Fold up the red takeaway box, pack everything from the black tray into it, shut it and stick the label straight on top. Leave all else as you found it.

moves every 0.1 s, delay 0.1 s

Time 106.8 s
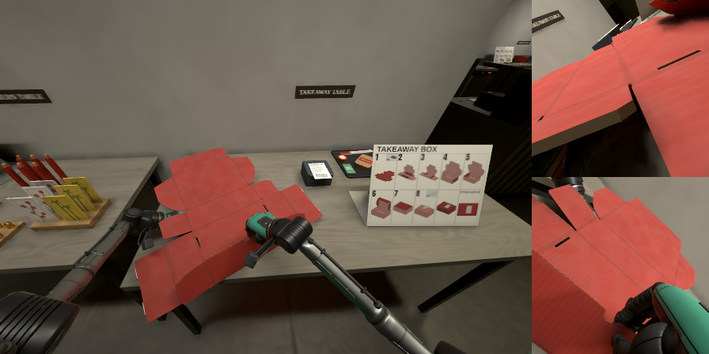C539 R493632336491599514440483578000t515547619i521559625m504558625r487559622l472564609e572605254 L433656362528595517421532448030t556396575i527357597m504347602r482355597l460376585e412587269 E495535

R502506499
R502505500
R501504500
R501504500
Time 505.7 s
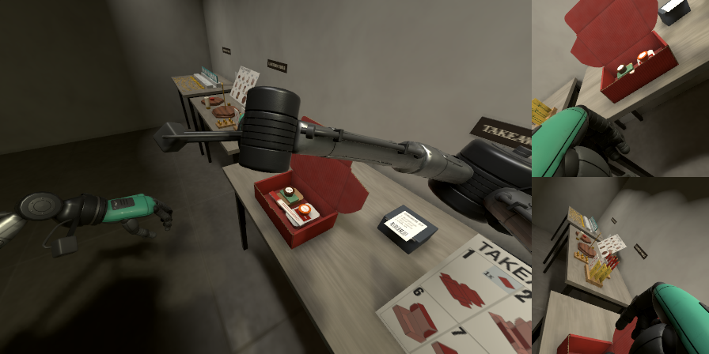C539 R493554336497591541493459591016t515526624i515569625m506544574r490540566l478540559e578544303 L430606327513599511423517439021t515471624i521435625m504435625r487435621l473433609e378570229 E495535

hold
B501503496
B503509488
B506515480
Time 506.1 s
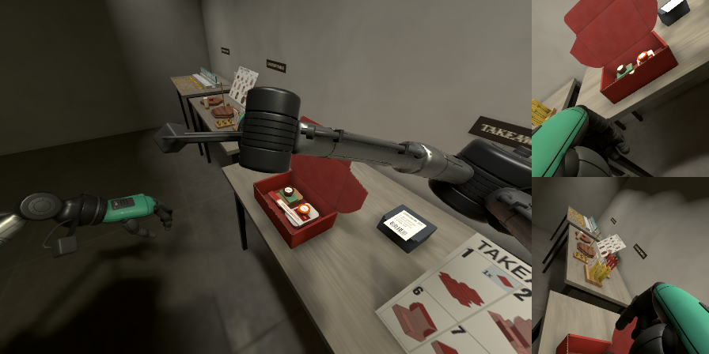C539 R493554336496591541493459591016t515526624i515569625m506544574r490540566l478540559e577544303 L430606327513599511423517439021t515471624i521435625m504435625r487435621l473433609e377570230 E495535

B508521472
B510527464
B512532457
B515537450
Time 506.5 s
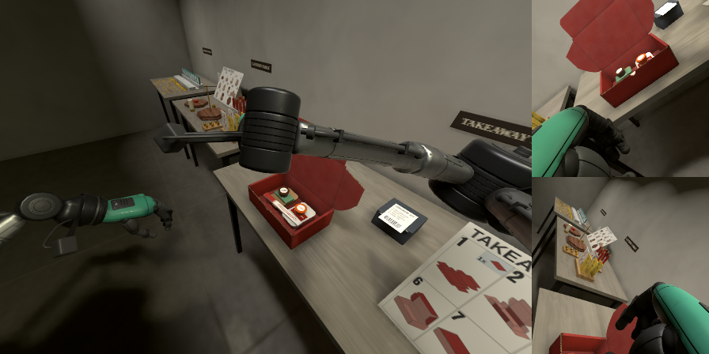C539 R493554336497591541493459591016t515526624i515569625m506544574r490540566l478540559e578544303 L430606327513599511423517439021t515471624i521435625m504435625r487435621l473433609e378570230 E495535

B517542443
B518546437
B520550433
B522553429
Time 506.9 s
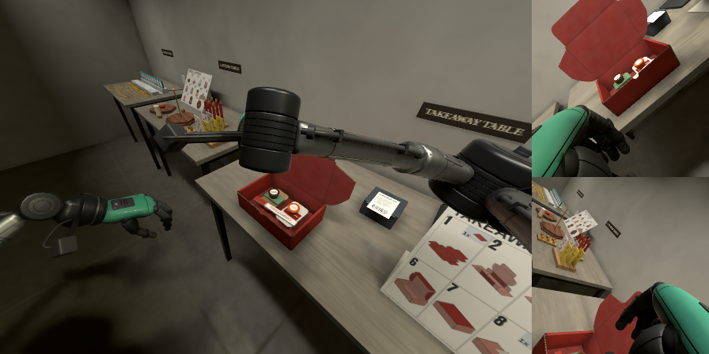C539 R493554336497591541493459591016t515526624i515569625m506544574r490540566l478540559e578544303 L430606327513599511423517439021t515471624i521435625m504435625r487435621l473433609e378570230 E495535

B523555425
B524556423
B525557421
B525558420
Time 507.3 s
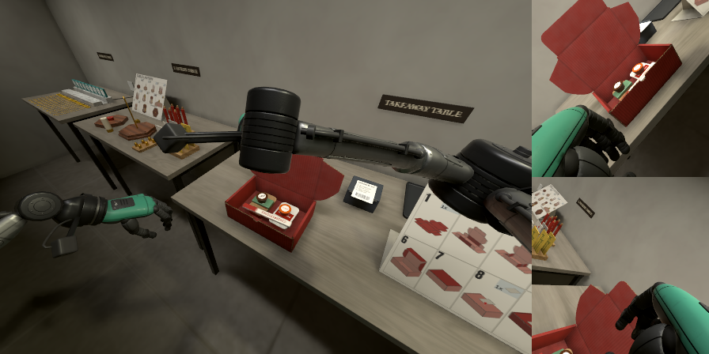C539 R493554336497591541493459591016t515526624i515569625m506544574r490540566l478540559e578544303 L430606327513599511423517439021t515471624i521435625m504435625r487435621l473433609e378570230 E495535

B524559421
B524558422
B524556424
B523554427
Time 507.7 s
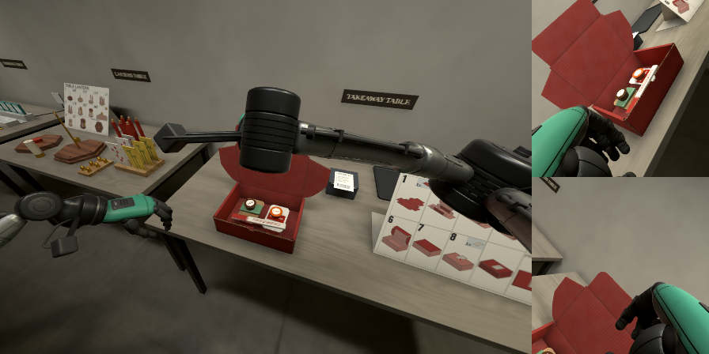C539 R493554336497591541493459591016t515526624i515569625m506544574r490540566l478540559e579544303 L430606327513598511423517439021t515471624i521435625m504435625r487435621l473433609e378570230 E495535

B521551430
B519547435
B518544440
R502499499 B516540446
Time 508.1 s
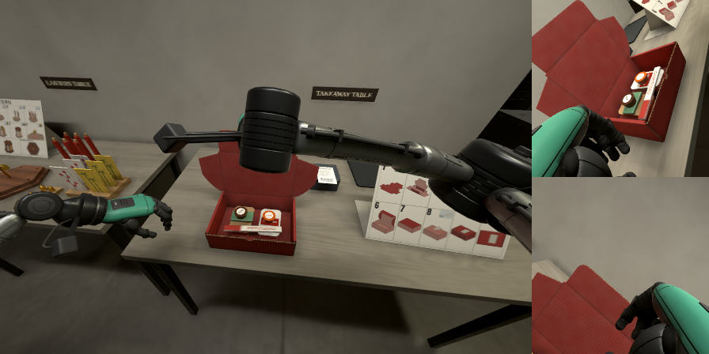C539 R493554336497591541493459591016t515526624i515569625m506544574r490540566l478540559e579544303 L430606327513599511423517439021t515471624i521435625m504435625r487435621l473433609e378570230 E495535

B514535453
B511530460
B509525467
B507519475
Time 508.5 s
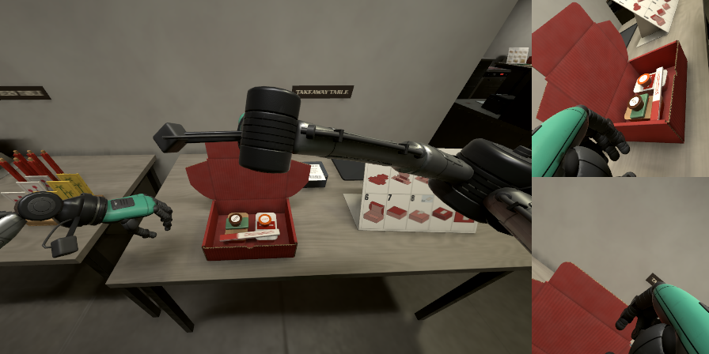C539 R493554336497591541493459591016t515526624i515569625m506544574r490540566l478540559e579544303 L430607326513599511423517438021t515471624i521435625m504435625r487435621l473433609e380570227 E495535

B505512483
B502506492
hold
hold
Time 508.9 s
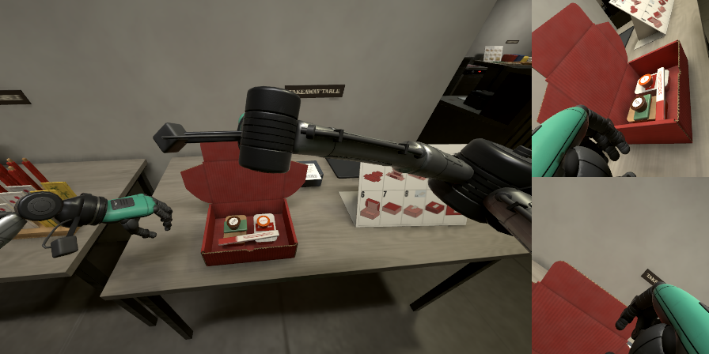C539 R493554336497591541493459591016t515526624i515569625m506544574r490540566l478540559e579544302 L430606326513599511423517438021t515471624i521435625m504435625r487435621l473433609e378570229 E495535

hold
hold
hold
hold
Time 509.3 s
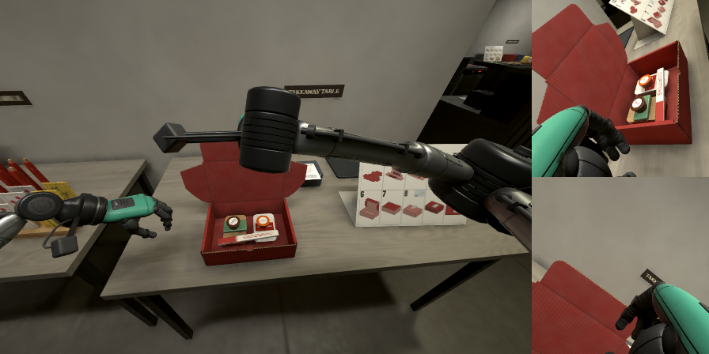C539 R493554336497591541493459591016t515526624i515569625m506544574r490540566l478540559e578544302 L430606327513599511423517439021t515471624i521435625m504435625r487435621l473433609e378570229 E495535

hold
hold
Rt500498501i500502501m500500502
Rt500490502i501511502m499500513
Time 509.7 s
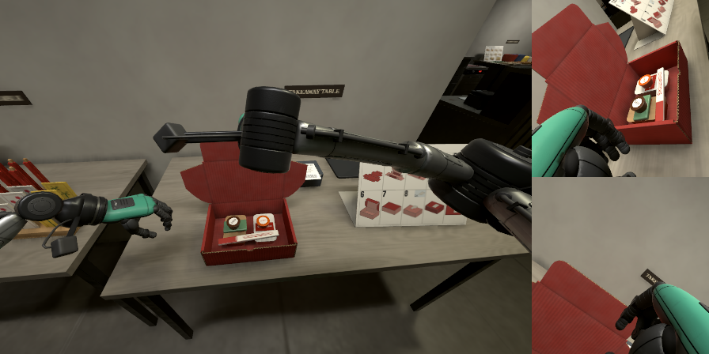C539 R493554336497591541493459591016t515526624i515569625m506544574r490540566l478540559e578544303 L430606327513599511423517439021t515471624i521435625m504435625r487435621l473433609e378570229 E495535

Rt500477502i501523502m498516537
Rt500468499i505530499m498540547
Rt500472497i506522498m499555535
Ri507514497m502548515
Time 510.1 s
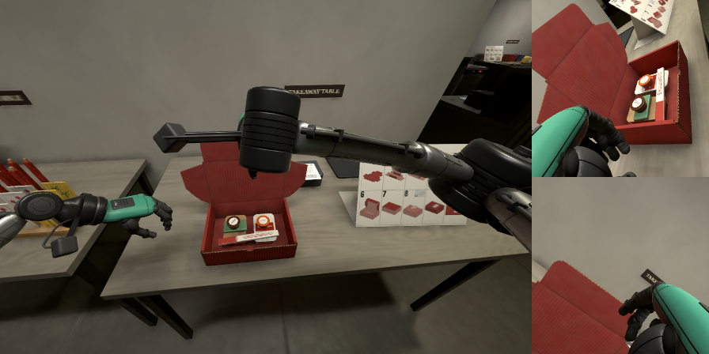C539 R493554336497591541493459591079t515495625i520600626m504578623r490540566l478540559e578544303 L430606327513599511423517439021t515471624i521435625m504435625r487435621l473433609e378570229 E495535

Rm502528502
Ri502503499
Ri500499501m501501500
R499499504499500500500t500501500i500497501m500499500
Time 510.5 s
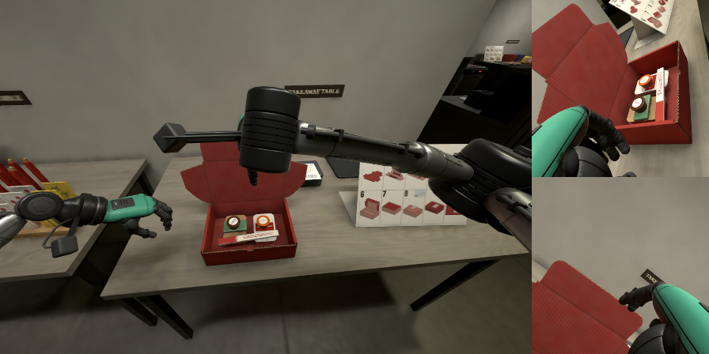C539 R493554336497591541493459591096t515488623i524605624m506606625r490540566l478540559e578544303 L430606327513599511423517439021t515471624i521435625m504435625r487435621l473433609e378570229 E495535

R497499511t500509502i500493502m500495500r500500499l501500499
R495498520497500500500t500502501i500498501m500498500r500499500l501499500
R493497527496500500500t500505501i500498500m500495500r500500501
R492497531496499500500t500508500i500496499m500491500r500500501
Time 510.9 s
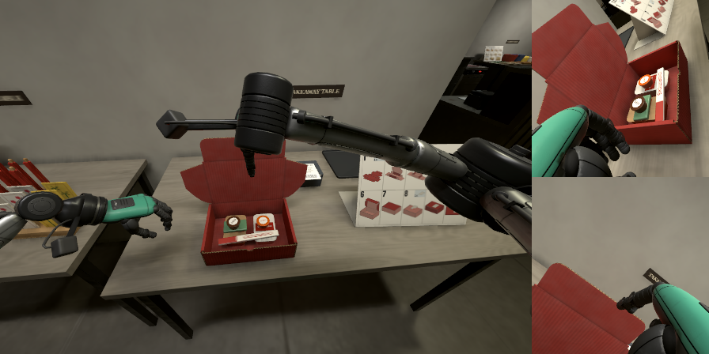C539 R491553342497593538493462592092t515493624i524598627m506602625r490540566l479539559e577544303 L430606327513599511423517439021t515471624i521435625m504435625r487435621l473433609e378570229 E495535

R493499531496499499500t500512500i500495499m500488500
R493499531496500499500t500511500m500488500e490495503
R493498531496500500500t500510500i500494499m500488500
R493498531495499500500t500512500i500491499m500488500
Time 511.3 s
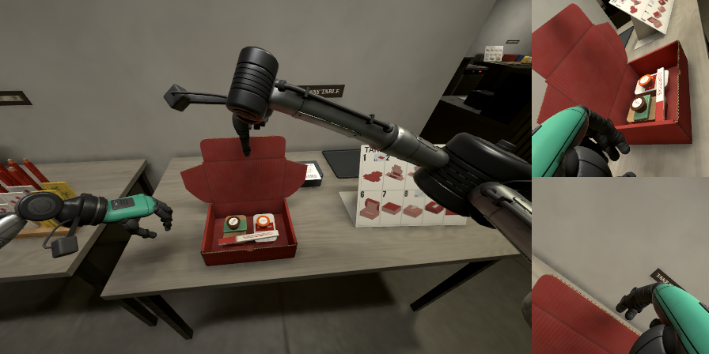C539 R488553357498595530492470595068t515506625i523591626m506587625r490540567l479539559e571542305 L430606327513599511423517439021t515471624i521435625m504435625r487435621l473433609e378570229 E495535

R493500530495500500500t500510500i500490500m500495500
R494503526495500500500t500509500i500489500m500495500
R496507520496500500500t500502500i500495500m500495500
R498512513498500500500t500502500i500495500
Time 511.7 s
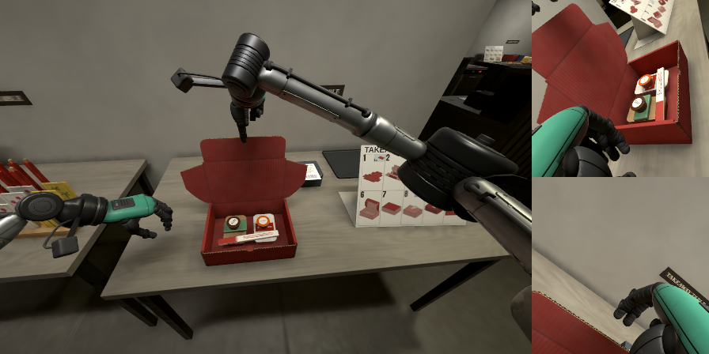C539 R485555368498597522491478597046t515517625i523578626m506579626r490540567l479539559e565541306 L430607327513599511423517438021t515471624i521435625m504435625r487435621l473433609e378570229 E495535

R499516508499500500500t500503500i500495500m500495500
R500518505t500504500i500495500m500496500
R500520503t500501500i500499500m500499500e504506499
R500518501t501509498i500495499m500495498r500500498l500501499
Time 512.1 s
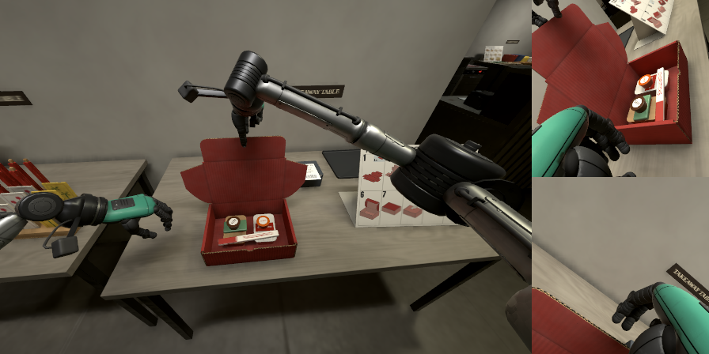C539 R485563371498598521491479597039t515520625i523574626m506573626r490540567l479539559e565544306 L430606327513599511423517439021t515471624i521435625m504435625r487435621l473433609e378570229 E495535

R500513500t500502500i500498500m500499500r500500499l500501500
R500508500t500508499i500495499m500496499
Rt500498501i500501500m500501501r500500501l500500501
Rt500498500i500501500
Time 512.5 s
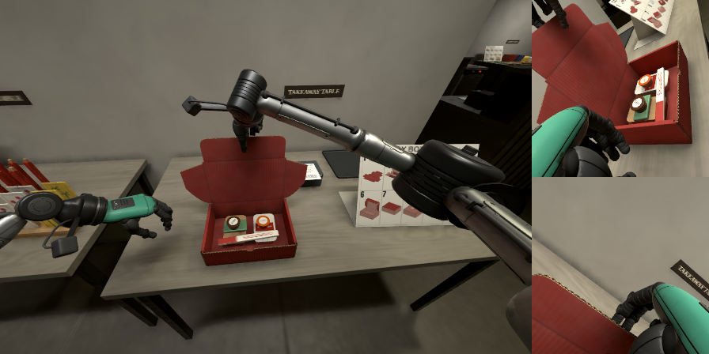C539 R485566371498598521491478597030t515526624i523570625m506570625r490540566l479540559e566546306 L430606327513599511423517439021t515471624i521435625m504435625r487435621l473433609e378570229 E495535

hold
Rt499500500m500499500
Rt500505500i500496500m500495500
Rt500505500
Rt500504500i500496500m500495500
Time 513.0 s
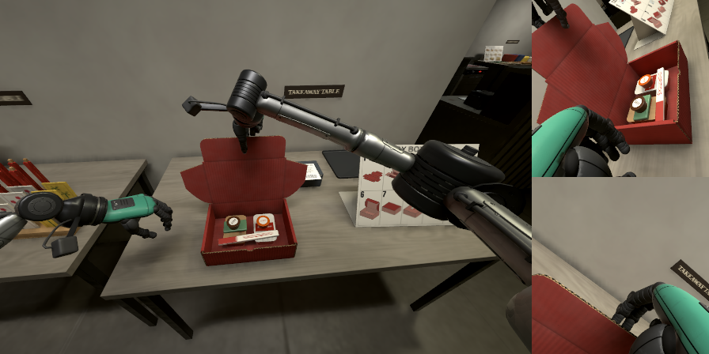C539 R485566371498598521491479597029t515525624i523570625m506569625r490540566l479539560e566546306 L430606327513599511423517439021t515471624i521435625m504435625r487435621l473433609e378570229 E495535

Rt500504500i500496500m500495500
Ri500496500m500495500
Rt500504500i500496500m500495500
Rt500504500i500496500m500495500
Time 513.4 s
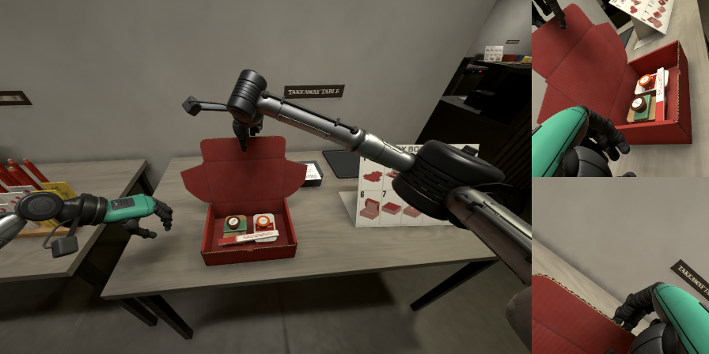C539 R485566371498598521491479597020t515529624i523566625m506564625r490540566l479539560e566546306 L430606327513599511423517439021t515471624i521435625m504435625r487435621l473433609e378570229 E495535

Rt500504500i500496500m500495500
Rt500504500i500496500m500495500
Rt500504500i500495500m500495500
Rt500504500i500495500m500495500
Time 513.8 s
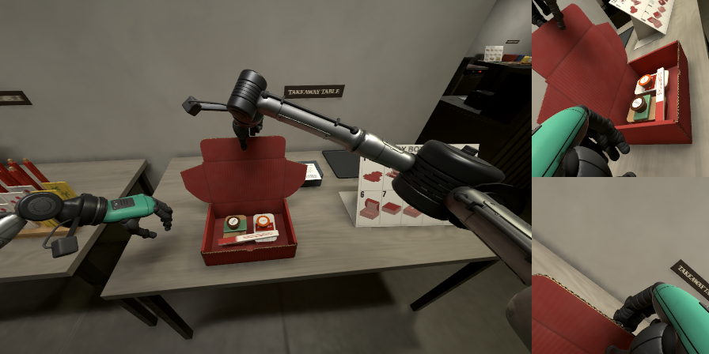C539 R485566371498598521491479597009t515534624i523560625m506557626r490540566l479539560e566546306 L430606327513599511423517439021t515471624i521435625m504435625r487435621l473433609e378570229 E495535

Rt500504500i500495500m500494500
Rt500504500i500495500
Rt499500500i500495500m500500499
R501500497501500500500t500502500i500499500m500498499
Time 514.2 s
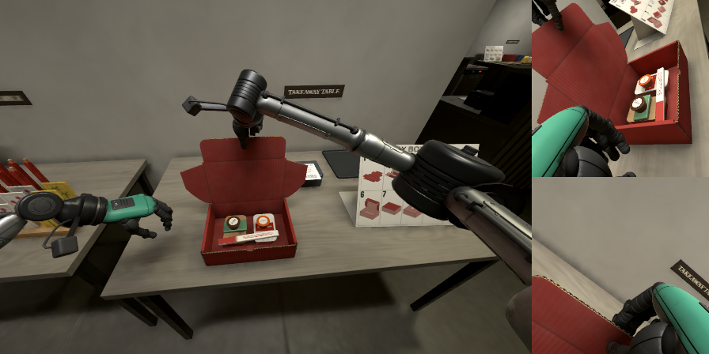C539 R485566371498598521491478597001t515537625i524554626m506553626r490540566l479539560e566546306 L430606327513599511423517439021t515471624i521435625m504435625r487435621l473433609e378570229 E495535

R501501494502500500500t501512496i499496498m500492496r500500498l500500499
R501501491505500501500t502523491i498492496m499487494r500500497l500500497
R502502488507500501500t503528487i497488494m498485492
R502502486508500501500r500500497l501500497
